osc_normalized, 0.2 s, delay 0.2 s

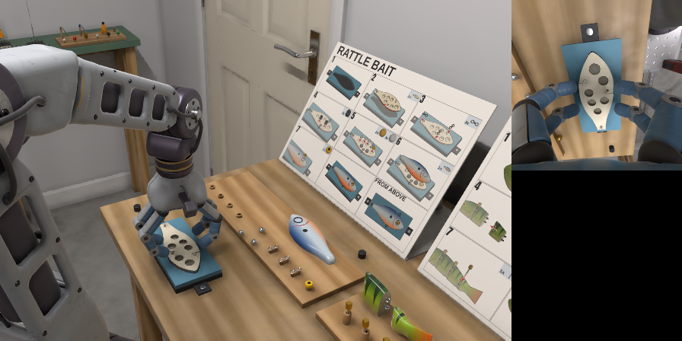R 525 165 35, -1 -1 -100, -100 8 1, 51, tips 18 -34 134, 18 34 132, -18 33 132, -18 -34 133. Camera 292 -506 589, 43 75 -50, 87 -49 0

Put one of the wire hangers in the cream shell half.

[-0.001, -0.002, 0.012, 0.000, 0.000, 0.000, 0.18, 0.000, 0.000, 0.000, 0.000, 0.000, 0.000, 0.000, 0.000, 0.000, 0.000, 0.000, 0.000]
